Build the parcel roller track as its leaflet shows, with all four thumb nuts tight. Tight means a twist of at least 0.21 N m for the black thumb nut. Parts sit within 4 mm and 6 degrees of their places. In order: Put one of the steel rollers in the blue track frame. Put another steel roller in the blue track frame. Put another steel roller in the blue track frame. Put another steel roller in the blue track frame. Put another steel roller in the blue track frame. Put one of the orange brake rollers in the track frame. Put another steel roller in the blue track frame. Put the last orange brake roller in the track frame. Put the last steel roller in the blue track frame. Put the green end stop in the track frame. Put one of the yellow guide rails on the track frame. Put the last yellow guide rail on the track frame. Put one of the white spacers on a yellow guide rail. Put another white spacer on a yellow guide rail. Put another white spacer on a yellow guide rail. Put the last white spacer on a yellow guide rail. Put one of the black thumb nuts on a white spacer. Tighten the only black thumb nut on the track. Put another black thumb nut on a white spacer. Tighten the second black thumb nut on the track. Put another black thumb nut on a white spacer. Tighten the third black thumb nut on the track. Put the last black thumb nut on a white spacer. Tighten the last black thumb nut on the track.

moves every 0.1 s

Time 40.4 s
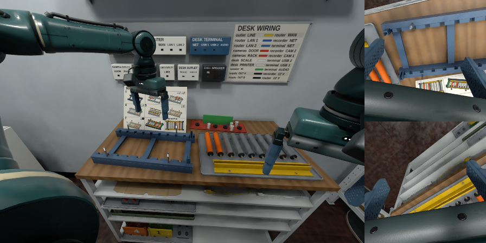C531 R553555288500600500412500547110e612534254 L471558356500600500412500548110e413498309 E528531

hold
hold
R503501500500502501500
R507502500500506501500
R511503501499511502500
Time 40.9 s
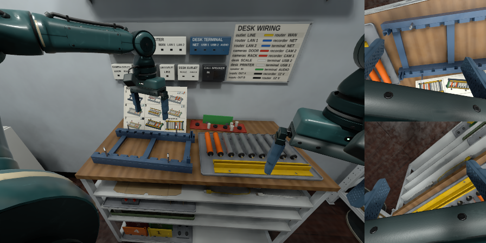C531 R554555288499600500413499549110e613534253 L471558356500600500412500548110e413498309 E528531

R515505501499515503500
R520507500499518503500
R524508499499522504500
R528510498498526504500
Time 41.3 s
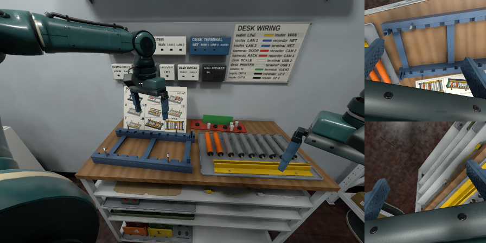C531 R563558288494600499431496572110e618537245 L471558356500600500412500548110e413498309 E528531

R532512496497529504500
R535513494497533505500
R538515492497536505500
R542516488496539504500
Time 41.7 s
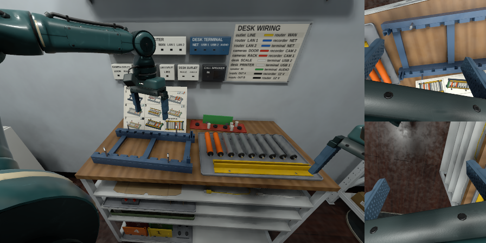C531 R578564286486599500474497597110e625542230 L471558356500600500412500548110e413498309 E528531

R544518484495541504500e513506451
R545519480494543504500
R546519475493544504500
R546519471493545503500
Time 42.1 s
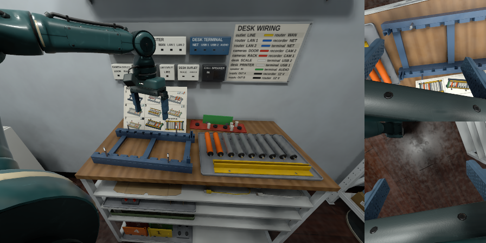C531 R595571279481598502530504595110e629545208 L471558356500600500412500548110e413498309 E528531

R546519466493546502500
R544518462493546502500
R542516458493546501500
R540514454492546501500
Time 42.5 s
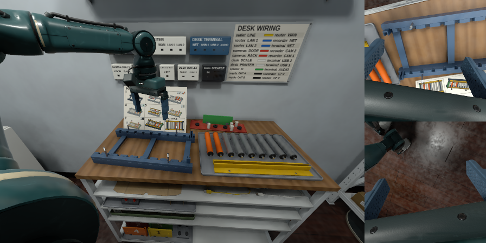C531 R618580260480598506589516544110e626545184 L471558356500600500412500548110e413498309 E528531

R537513451492545500500
R534511449492544499500
R529508448493542499500
R526505447493541498500
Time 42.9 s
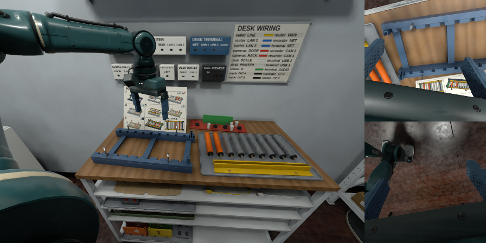C531 R632585241484598507597517484110e617540163 L471558356500600500412500548110e413498310 E528531

R522503448493538497500
R519501450494536497500
R515498454495533497500
R512497457495529497500
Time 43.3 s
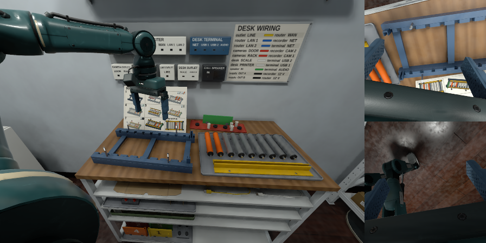C531 R642585216492600505569509428110e605534150 L471558356500600500412500548110e413498310 E528531

R509496461496526497500e476485482
R507496466496522497500e479485486
R505496471497518497500e482487490
R503496477498515497500
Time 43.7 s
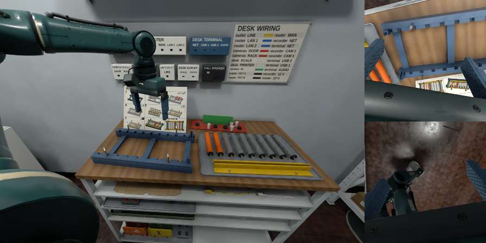C531 R645584202497600502543503410110e596528143 L471558356500600500412500548110e413498310 E528531

R502496483498511498500
R501498490498507499500
R501499495
hold
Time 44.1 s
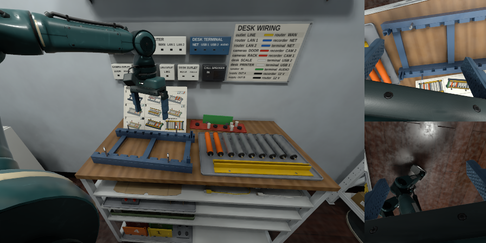C531 R645582195500600500529500404110e592526142 L471557356500600500412500548110e413498309 E528531

hold
hold
B501500502
B502500507
B504500516
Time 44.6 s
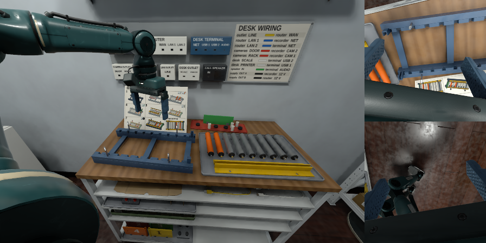C531 R645582195500600500529500404110e593526142 L471557356500600500412500548110e413498310 E528531

B507501524
B510501532
B512501540
B513501547
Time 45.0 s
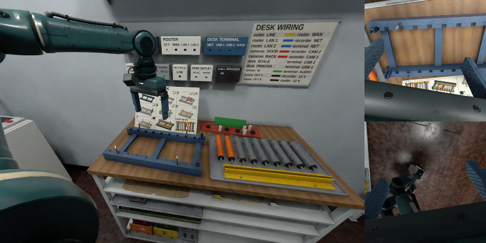C531 R645582195500600500529500404110e593526142 L471557356500600500412500548110e413498309 E528531

B515501553
B517502559
B519502565
B520502570
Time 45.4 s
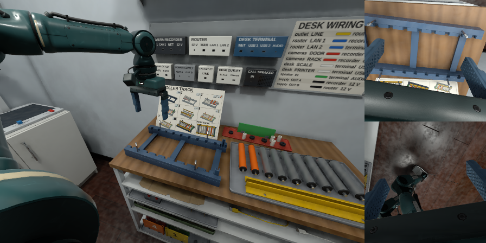C531 R645582195500600500529500404110e595526146 L471557356500600500412500548110e411498308 E528531

B521503574
B522503577
B522503579
B523503581
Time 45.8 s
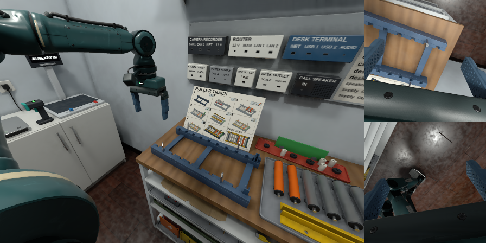C531 R645582195500600500529500404110e596526146 L471558356501600500412500548110e411498308 E528531

B523503582
B523503581
B523503581
B523503578
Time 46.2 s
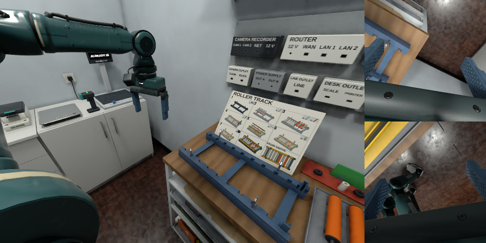C531 R645582195500600500529500404110e593526142 L471557356501600500412500548110e413498309 E528531

B522502575
B520502572
B519502568
B518502563
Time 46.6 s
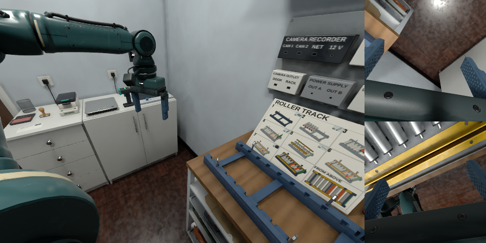C531 R645582195500600500529500404110e593526142 L471557356501600500412500548110e413498310 E528531

B516502556
B514502551
B513501544
B511501537
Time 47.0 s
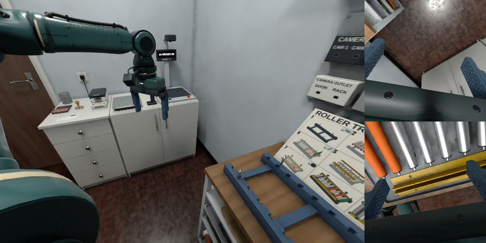C531 R645582195500600500529500404110e593526142 L471558356501600500412500548110e413498309 E528531

B508500529
B506500521
B503500512
hold
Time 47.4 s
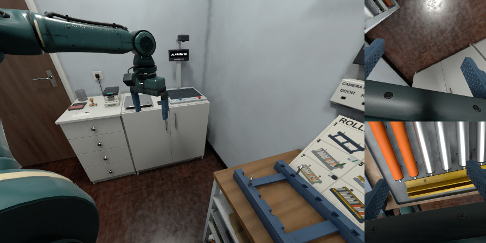C531 R645582195500600499529500404110e593525142 L471558356501600500412500548110e413498309 E528531

hold
hold
hold
hold
hold
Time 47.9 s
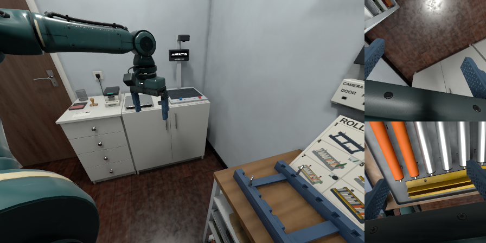C531 R645582195500600500529500404110e593526142 L471557356500600500412500548110e413498309 E528531

hold
R500503500 L500503500
R500510500e500509500 L500510500e500509500
R500518500e500518500 L500518500e500518500
R500523500e500522500 L500523500e500522500
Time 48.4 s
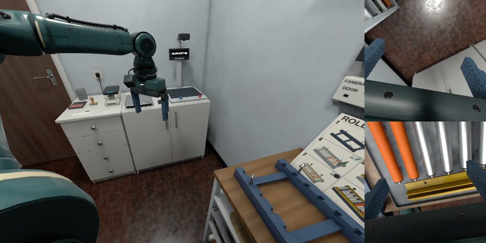C531 R645583195500600500529500404110e593526142 L471558356500600500412500548110e413498310 E528531

R500523500e500521500 L500523500e500522500
R500521500e500521500 L500521500e500522500
R500515500e500520500 L500515500e500519499
hold
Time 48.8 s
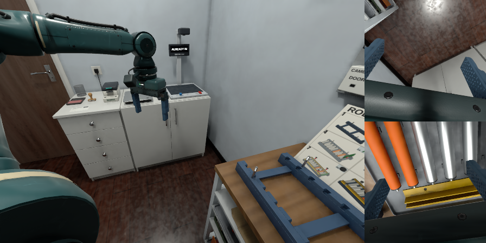C531 R645583195500600500529500404110e593526142 L471558356500600500412500548110e413499309 E528531

hold
hold
hold
hold
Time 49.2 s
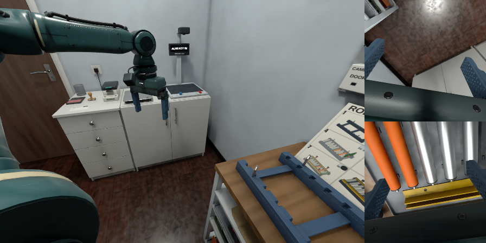C531 R645582195500600500529500404110e593525142 L471557356500600500412500548110e413498309 E528531

E498500
E485503
E460507
E428513
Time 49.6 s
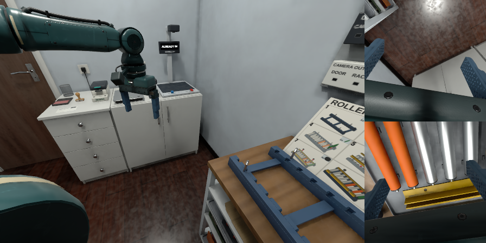C532 R648582209500600500538500408110e600525151 L459557353500600500408500539110e406498301 E523532

E397519
E371524
E355526
E347528
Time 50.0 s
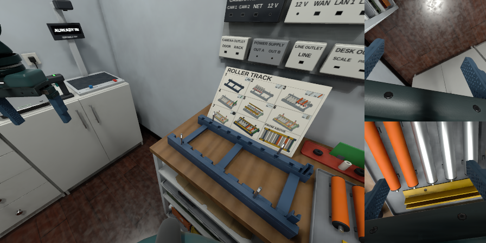C537 R640580280500600500576500435110e624523206 L407555322500600500400500493110e383496251 E496537

E350527
E363525
E386521
E416515
